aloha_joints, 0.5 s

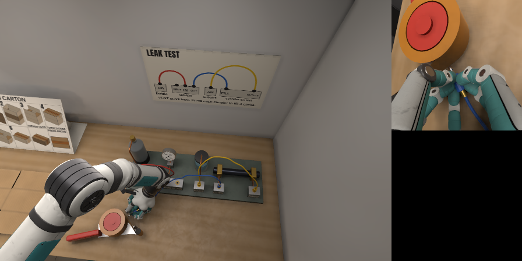R joints 15 66 91 13 61 8, 446 -53 28, -52 35 -78, 65 -44 -62, 16, tips 0 -14 143, 11 -4 142, 14 11 144, -13 10 144, -10 -4 142. Torso joints 788. Base. Camera 337 -389 1069, 49 19 -85, 37 -93 0
[0.270, 1.152, 1.588, 0.234, 1.059, 0.138, 0.10, 0.000, -0.014, 0.143, 0.011, -0.004, 0.142, 0.014, 0.011, 0.144, -0.013, 0.010, 0.144, -0.010, -0.004, 0.142, 0.788, 0.000, 0.000, 0.000]

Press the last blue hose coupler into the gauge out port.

[0.272, 1.115, 1.607, 0.230, 1.078, 0.142, 0.01, 0.000, -0.013, 0.143, 0.011, -0.004, 0.141, 0.007, 0.009, 0.141, -0.006, 0.009, 0.141, -0.010, -0.004, 0.142, 0.788, 0.000, 0.000, 0.000]
